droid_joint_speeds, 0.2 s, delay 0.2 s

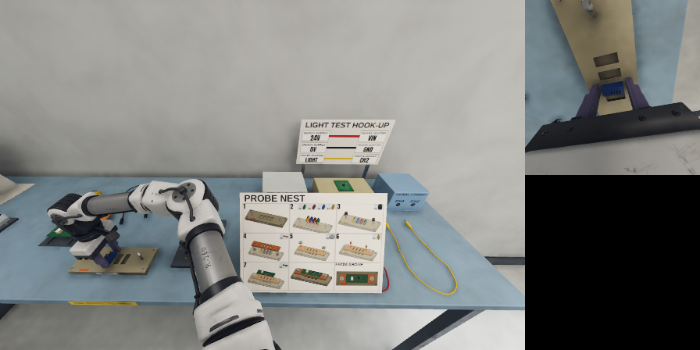R joints -21 98 -105 70 -78 79 -2, 603 516 31, 1 0 -100, -100 -2 -1, 46. Torso joints 679. Base. Camera 258 2 608, 82 2 -57, 2 -100 0

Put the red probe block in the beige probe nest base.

[0.06, 0.29, 0.20, 0.01, 0.19, 0.28, 0.01, 0.54, 0.000, 0.000, 0.000, 0.00]
